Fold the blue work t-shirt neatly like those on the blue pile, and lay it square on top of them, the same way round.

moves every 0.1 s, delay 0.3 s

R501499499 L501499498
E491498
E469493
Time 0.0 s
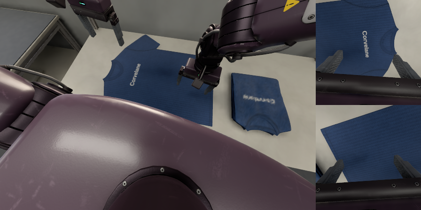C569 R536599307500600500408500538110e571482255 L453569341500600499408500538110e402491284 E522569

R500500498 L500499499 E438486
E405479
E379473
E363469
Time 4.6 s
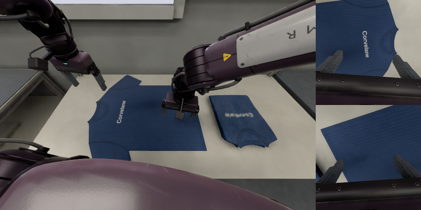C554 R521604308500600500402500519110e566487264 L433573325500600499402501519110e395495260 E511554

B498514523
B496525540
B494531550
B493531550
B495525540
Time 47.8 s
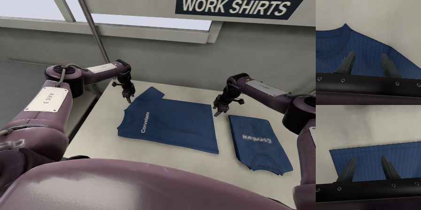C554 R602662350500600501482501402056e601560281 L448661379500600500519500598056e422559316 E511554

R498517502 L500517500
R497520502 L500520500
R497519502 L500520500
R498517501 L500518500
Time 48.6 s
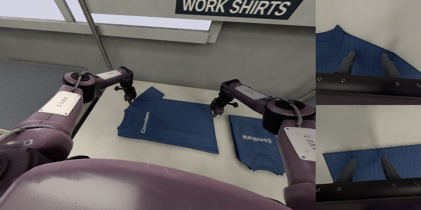C554 R601674352500600500481500402056e592568286 L448674380500600500519500598056e430567316 E511554

R499502497 L499504497
R499501497 L500502497
R499502497
hold
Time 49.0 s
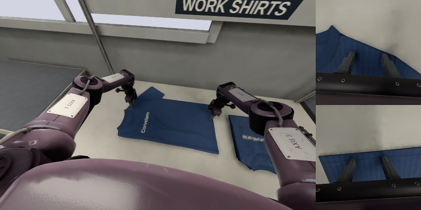C554 R600678353500600500481500402056e586573287 L448678381500600500519500598056e434571316 E511554

hold
hold
R499502495500500500496 L500501496500500500496
R498502494500500500492 L499501495500500500491
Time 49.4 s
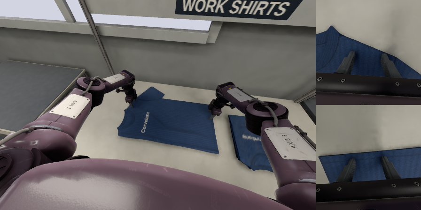C554 R600678354500600500481500402056e584573289 L448679382500600500519500598056e436572317 E511554

R498502494 L499501495
R498502493500500500490 L499501494500500500490
R498502493
R499502493 L499501495500500500493
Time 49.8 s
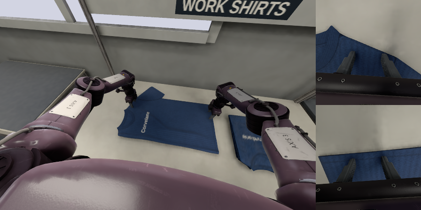C554 R600678354500600500482500402056e585573288 L448679381500600500519500598056e435572317 E511554

R499502493 L499501494
R499502493500500500490 L499501495501500500496
R499502494500500500490 L499501495
R499502494500500500490 L499501495500500500496
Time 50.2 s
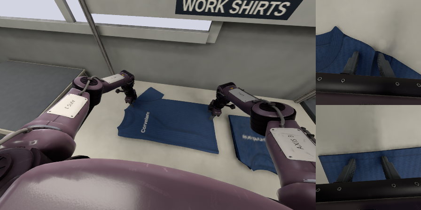C554 R600678353500600500481500402051e587572287 L448679380500600500519500598039e433571316 E511554

R499502494 L499501495
R499502494500500500496 L499501495500500500496
R499502493 L499501494
R499502493500500500496 L499501495500500500496
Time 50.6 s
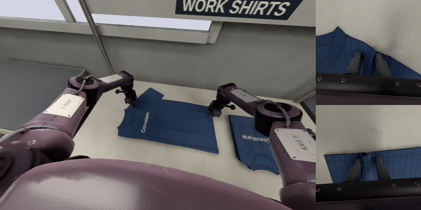C554 R600678351500600500482500402031e590571286 L448679379500600500519500598031e430571316 E511554

L499501495
R499502494500500500495 L499501495500500501495
R499502493 L499501495
R499502494499500500496 L499501495500500500496
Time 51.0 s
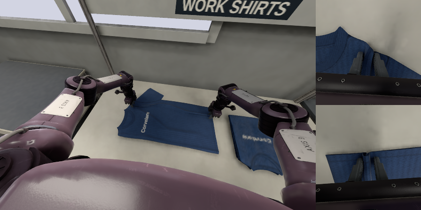C554 R599678350500600501482501402023e592571285 L448679378501600500519500598023e429570316 E511554

R499502494 L499501494
R499502494500500500493 L499501495500500500493
R499502493500500500493 L499501495500500500493
R500502493 L499501495
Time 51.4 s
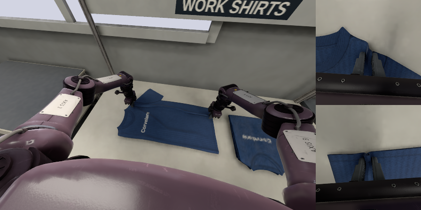C554 R599678349500600501482501402015e593570284 L447679377500600500519500598014e427570316 E511554

R500502493 L499501494
R499502493 L499501494
hold
hold
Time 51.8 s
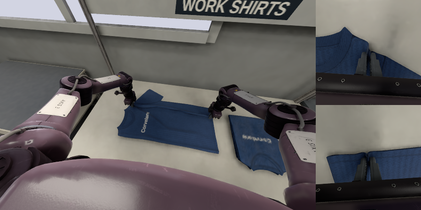C554 R599678348500600501482501402008e595570283 L447679376500600501519499598006e425569315 E511554

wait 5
R500501496 L499500497
R500499495 L499498496
R500496493 L499495495
R500493493 L498492494
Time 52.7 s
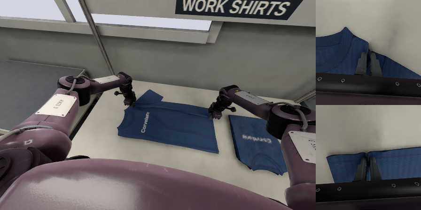C554 R599678347500600501482501402007e596570283 L447679375500600500519499598006e424569315 E511554

R499489492500500501495 L498488492
R499486491 L497486491
R499485489499500500500 L497485490499500500500
R499484488 L498484488
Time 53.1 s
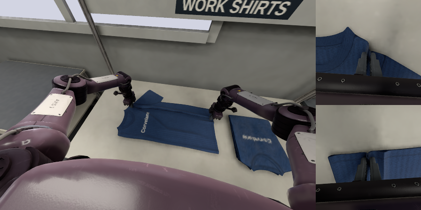C554 R599677345500600500482500402007e599568281 L446676373500600500519500598006e421568314 E511554

R498483487 L497483487
R498482484499500500500 L496482485
R497480482 L496481483499500501500e488487495
R497480480499500501500 L496480481
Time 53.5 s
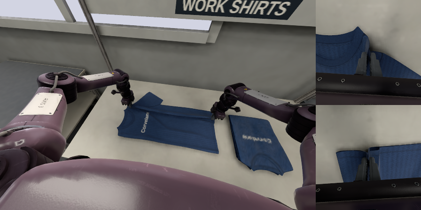C554 R598670341500600500482500402004e605564277 L445670369500600500519500598006e415564313 E511554

R497480479 L496480479499500500500
R496480477498500500500 L496480477498500500500
R496479477 L496479477
R496479476 L495479476
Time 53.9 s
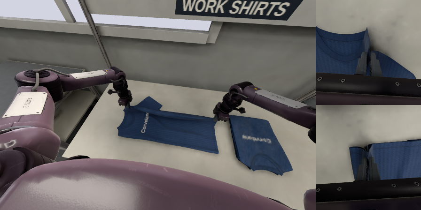C554 R597662334499600499482499402004e612560271 L444662362499600499519501598006e406559310 E511554

R495479475499500501500 L495479475499500500500
R495478475 L495478474
R496478475498500500500e508489486 L496478476498500500500
R496478476e507485489 L496478477
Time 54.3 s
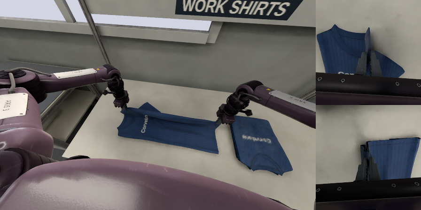C554 R595653324500600497482497402004e618555263 L442653352499600497519503598006e398555304 E511554

R496478477498500500500 L495478477
R496478477 L495478476499500501500
R496478476 L496478477
R497479477499500500500 L496479478498500500500
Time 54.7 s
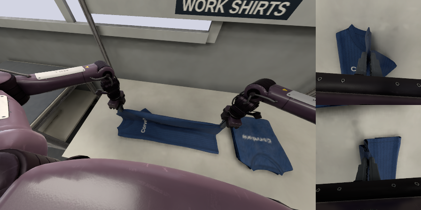C554 R593643314500600496482496402004e623550255 L440643342499600496519504598006e390551298 E511554

R497480479498500501500e501473491 L496480479e494474491
R496482480e500469493 L496482480e498465492
R497482481e501484489 L495482481
R497484481499501500500e502494489 L496483481499500500500
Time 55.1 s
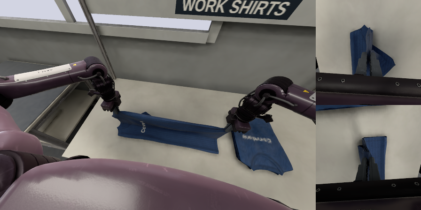C554 R591634304499600495482494402004e626547247 L438634333499600494519506598006e385549292 E511554

R497484483499500500500e501493491 L497484483
R498486485e501494492 L498486486499500501500e497494494
R498488487499500500500 L498488487e500489496
R498490488 L498489489499500500500e499490495
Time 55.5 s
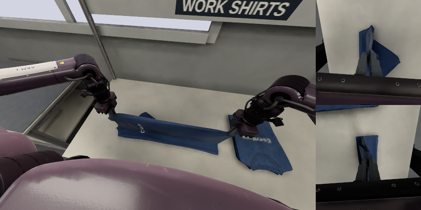C554 R590627297498600493481493402004e627539241 L437627325499600494519507598006e381541286 E511554

R499491491 L498491490e499492495
R499493492499500500500e499493498 L498493492499500500500e499493497
R499495494e499492500 L498495494e502495499
R499496497e499495500 L499497496e500496500
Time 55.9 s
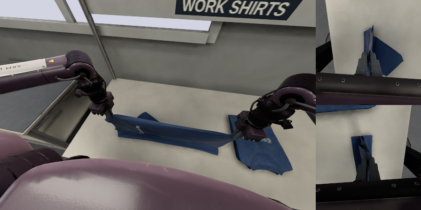C554 R589622291499600493482492402004e628538236 L436622320499600492519508598006e380538282 E511554

hold
hold
R500500498
hold
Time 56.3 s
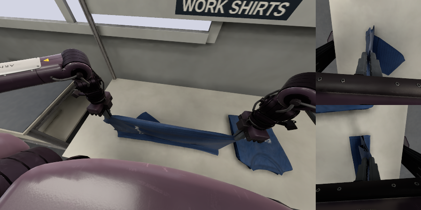C554 R589620290498600492482492402004e628536235 L435620318499600492519508598006e379536281 E511554

hold
R500499499
L499499499
hold
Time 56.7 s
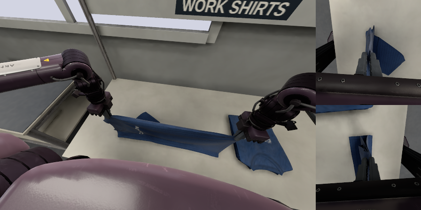C554 R589620289498600492482492402004e628536235 L435620318499600492519509598006e379535281 E511554

hold
R500500500 L500500500
R501501501 L500501501
R501503502 L500503502
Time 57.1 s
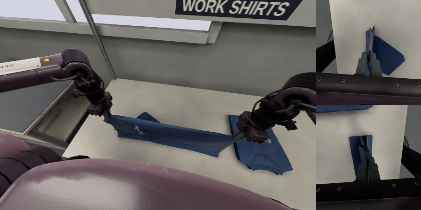C554 R589620290498600492482492402004e628536235 L435620318499600492519509598006e379535281 E511554

R501504504 L501504504
R501505505 L501505506
R501506507 L501506507
R502508508 L501507507
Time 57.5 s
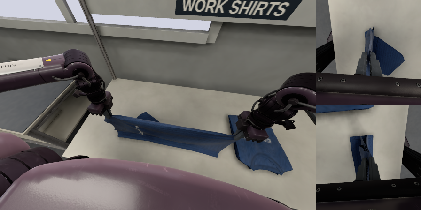C554 R589621291498600492482491402004e628535236 L436621319499600491519509598006e380535281 E511554

R502509508 L502508509
R502509510 L502509509
R502510511 L502510511
R502511512 L502511512
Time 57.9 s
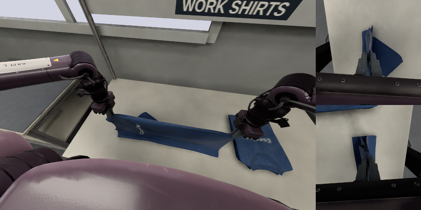C554 R590624294498600491482491402004e627535239 L436624323499600492519509598006e381534284 E511554

R502512512 L502512513
R503513513 L502513513
R503513514500500500500 L502513514
R503514514e492499520 L503514515
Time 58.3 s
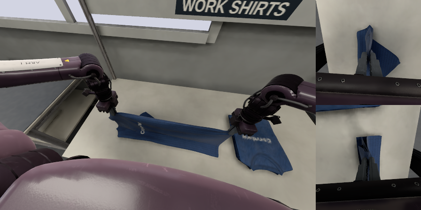C554 R591629300498600491482491402004e626535244 L437629328499600491519509598006e385534289 E511554

R503515515 L503514515
R503515516 L503515515500500501500e513507516
R503515516 L503516516
R503516517 L502516516500500500500
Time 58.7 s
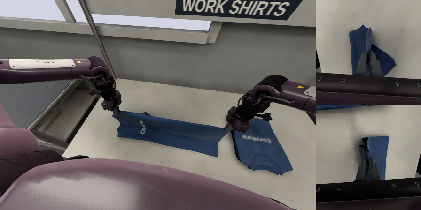C554 R592636306498600491482491402004e623535251 L439636335499600491519509598006e389534295 E511554

R503516517e492513519 L503515517e513513514
R503516516500500500500e491515518 L503516517e514516515
R503517516 L503517516e517512515
R503517517 L503516517
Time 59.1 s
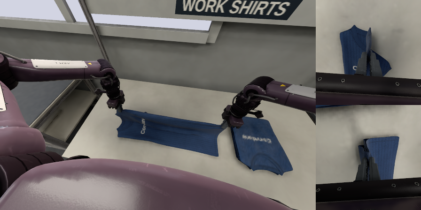C554 R593643314498600491482491402004e620537259 L440643342498600491519509598006e395537301 E511554

R504516517 L503516517500500500500
R503516516e488516517 L503517516
R503516516e488519516 L503517516e517516512
R503516515 L503516515e517517511
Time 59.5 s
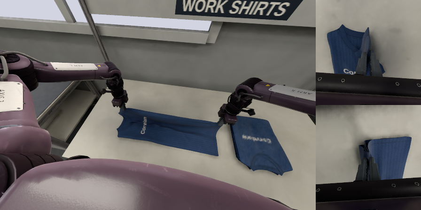C554 R595651322498600491482490402004e616543266 L442651350498600491519510598006e401543306 E511554

R503515515500500500500 L503515515
R503515515 L502515515
R502515515 L502514514
R502514514 L503514513
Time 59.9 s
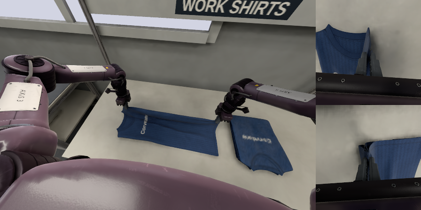C554 R596659329498600491482490402004e611549272 L443658357498599490519510598006e408548311 E511554

R503513512 L503514513
R502513511 L502513512
R502512511 L502511511
R502511510 L502510510500500500500
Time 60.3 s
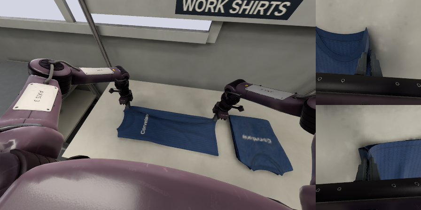C554 R597665336498599490482490402004e605554279 L444665364498600490519510598006e415553314 E511554

R502510509 L502510509
R502508508 L501509507
R501507506 L501507506
R501506505 L501506506
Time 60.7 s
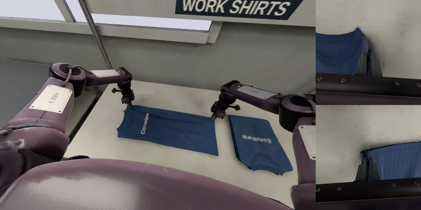C554 R598671341498599490482490402004e598560284 L445671370498599490519510598006e424559317 E511554

R501506503 L501505504
R500504503e479518507 L501504503
R500502501e481516506 L501502502e516513500
R500501499e486509506 L501501499
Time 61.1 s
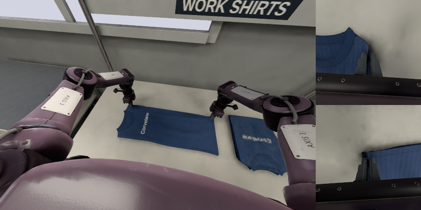C554 R599675345498600490482490402004e591565287 L446675373498599490519510598006e430563318 E511554

L499500498
hold
hold
hold
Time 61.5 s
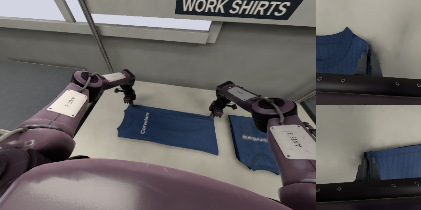C554 R599676347498599490482490402004e586569288 L447676375498600490519510598006e434567317 E511554

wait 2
R499499495
L499498496
R499498495
hold
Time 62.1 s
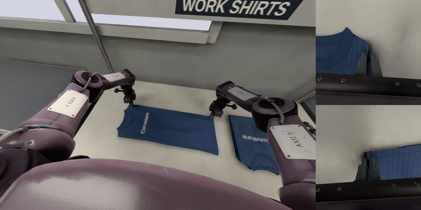C554 R599676347498600490482490402004e587569288 L446676375498600490519510598006e434567317 E511554

L500499497
hold
hold
R500500498 L500499498501500500500
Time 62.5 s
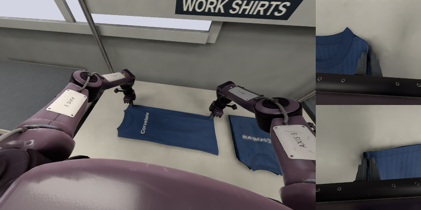C554 R599676346498600491482490402004e588568288 L446676374498600490519510598006e433566317 E511554

R500500499502500499500 L500499499502500500500
R499499500503500499500 L500499501503500500500
R499499501504500500500 L501499502504500499500
R499499501504500500500 L502499501504500499500
R500499500503500499510 L501499500503500500508
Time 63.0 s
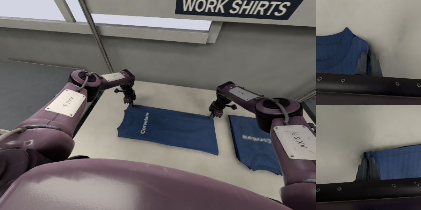C554 R599676347499600492482492402004e589568287 L446676375498600492519508598006e432566317 E511554

R500499500 L501499501
R500499501501500500518 L500499501500500499516
R500500501 L500499501
R500500501500500500518 L500499501500500500522
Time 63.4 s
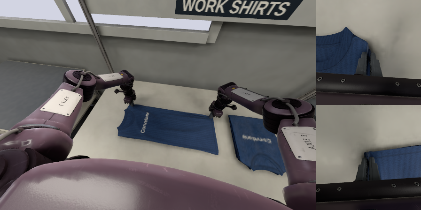C554 R599676348500600497482497402004e592567286 L447676376499600497519503598006e429565317 E511554

R500499501 L501499501
R500498500 L500499500
R500498499 L500498499
R500498499 L500498499
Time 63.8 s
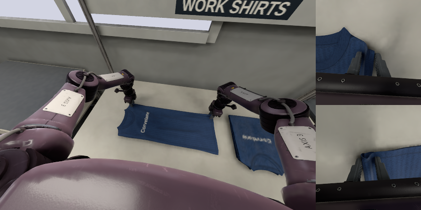C554 R599677349499600497482497402028e591567286 L447676377500600496519504598028e431566317 E511554

R500496499 L500496499
R500493499 L499493499501500500500
R500489499501500500500 L499489500
R501486499 L499487500501500500500
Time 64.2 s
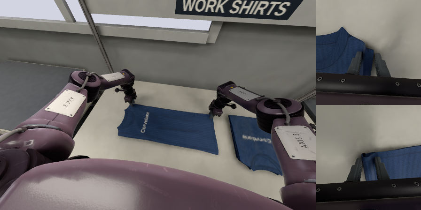C554 R600676350500600497482497402028e589568287 L447676378500600496519504598028e432566317 E511554

R501484499501500500500 L500484500
R500483499502500500500 L500483499501500500500
R500482499 L500481500502500500500
R500481498501500500500 L500481499
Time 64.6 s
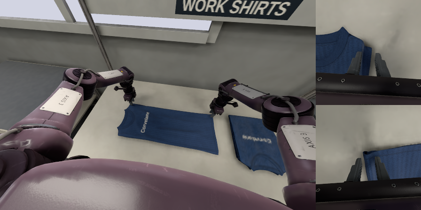C554 R600672351500600498482498402028e591565287 L447672379500600498519502598028e430564317 E511554

R499487498 L500488499501500500500
hold
L500499498
hold
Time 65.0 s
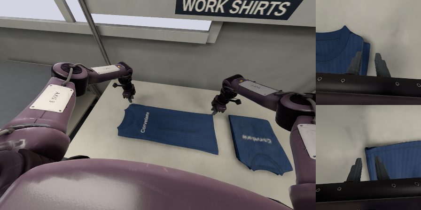C554 R600664352500600500482500402028e596560285 L447664380500600500519500598028e426559317 E511554

hold
hold
hold
hold
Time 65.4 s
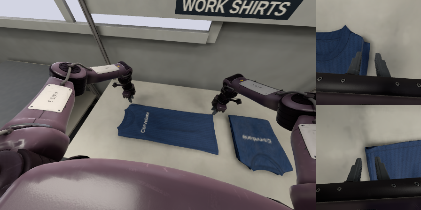C554 R600664352500600500482500402028e597559284 L447664380500600500519500598028e425558317 E511554

R500499499
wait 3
R496498495500503500540 L503498497500502500540
R491496492500505500540 L508496496500504500540
R486495489500507499540 L514494496500507500540
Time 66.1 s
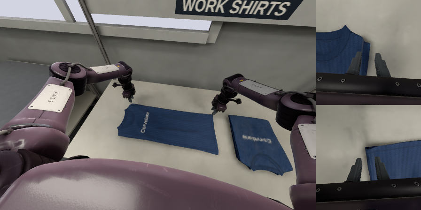C554 R600664352500600500482500402028e596559285 L447664380500600500519500598028e425558317 E511554

R482494487500510500540 L518494495500510500540
R478493484500512500540 L522493494500512500540
R474492482500514500500 L525493493500514500500
R471493481500515500500 L527493493500515500500
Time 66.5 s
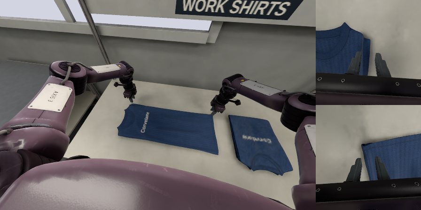C554 R597663350500600500475500403036e599558283 L451663379500600500525500597036e426557317 E511554

R470494481500515500500 L527494492500515500500
R471495481500515500500e502500498 L527494493500515500500
R471495482500515501500 L527495493500515500500
R471496483500515501500 L526496492500515500500
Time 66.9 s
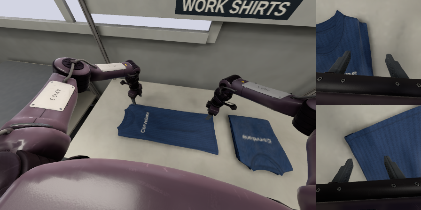C554 R586660343500600500456500410068e605557279 L462660377500600500545500589076e430555319 E511554

R470497482500515500500 L526497491500515500500
R470498482500515500500 L527497491500515500500
R470499482500515500500 L526498491500515500500e520496501
R470499483500515500500e492505506 L525498490501515499500e520496501
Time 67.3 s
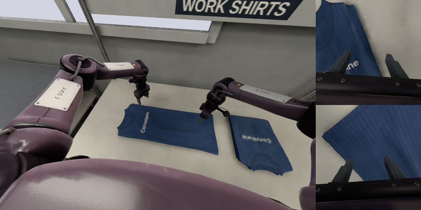C554 R573659335500600500436500423071e607558277 L474659374500600500564500577076e436553320 E511554

R470499483499515500500 L525498490500515500500
R468500484500515501500 L526499489500515500500
R468503482500515500500 L526502488500515500500
R468501483500515500500 L527500489500515500500
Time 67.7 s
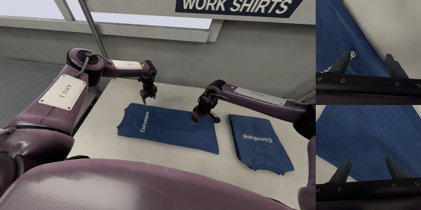C554 R560657328501600501420501440076e605559277 L485657371500600500580500560076e442550320 E511554

R468503483500515500500e485504511 L527501488500515500500
R469504484500515500500e483500513 L526503488500515500500
R469503484500515501500e483502512 L526504488500515500500e522511495
R470504484500515501500e483509509 L525505488500515500500
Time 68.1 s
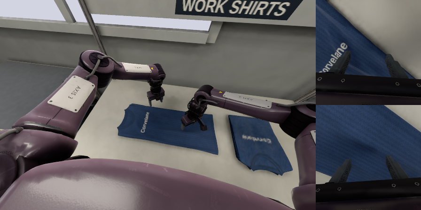C554 R546659321500600500408500460076e601564280 L497658367500600500592500540076e451551320 E511554

R470505485500515500500 L524506489500515500500
R471506486500515500500 L523507490501515499500
R474507487500515500500 L520509491501514500500
R476511488500514500500 L517512493500514500500e521519491
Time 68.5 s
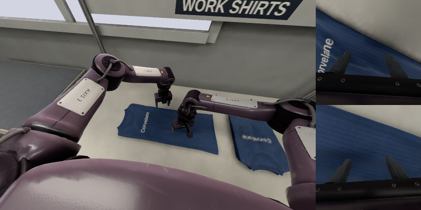C554 R532661315500600501402500482076e594565285 L509660362499600500598501517076e460553319 E511554

R479515491500513500500 L515514494500513500500e520523490
R484516493500510500500 L510515495500510500500e518520490
R488513494500508500500 L507512496500508500500e514516490
R492509495500505500500 L504508497500505500500
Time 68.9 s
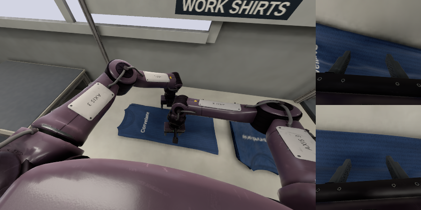C554 R521664309500600500400500505076e586571288 L519664359500600500600500495076e468557316 E511554

R495505497500503500500 L502504498501503500500
L501502498
L499500498
R500500499
